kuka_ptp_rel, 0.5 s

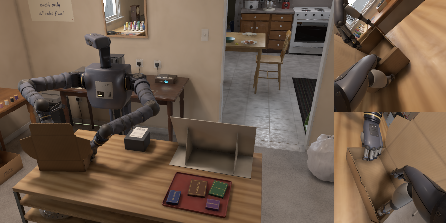R joints 99 35 -99 88 92 -50 10, 618 -83 102, 0 0 -100, 72 70 0, 96, tips 15 -12 123, 21 106 124, 4 106 126, -12 106 122, -28 101 104. L joints 81 32 -86 69 117 -63 -63, 608 100 16, 3 -5 -100, 0 100 -5, 3, tips 17 -47 123, 22 -66 124, 4 -64 123, -11 -62 119, -27 -67 109. Torso joints 649. Base. Camera 1844 808 945, -88 -20 -43, -21 98 -3

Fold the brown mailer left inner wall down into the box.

R: PTP_REL {A1 -6.89, A2 -2.22, A3 -1.24, A4 -6.74, A5 2.97, A6 5.62, A7 -12.07}
R: GRIP(53.7)
R: SET_thumb({thumb_x 0.2, thumb_y 21.7, thumb_z 0.9})
R: SET_index({index_x -0.1, index_y -22.3, index_z 0.8})
R: SET_middle({middle_x 0.1, middle_y -21.8, middle_z -0.1})
R: SET_ring({ring_x 0.0, ring_y -20.7, ring_z 0.2})
R: SET_little({little_x 0.2, little_y -18.6, little_z 5.0})
L: PTP_REL {A1 0.26, A2 0.03, A3 0.02, A4 0.12, A5 0.03, A6 -0.16, A7 0.23}
L: GRIP(0.1)
L: SET_middle({middle_x 0.4, middle_y 1.1, middle_z -0.1})
SET_torso({t1 -2.6})
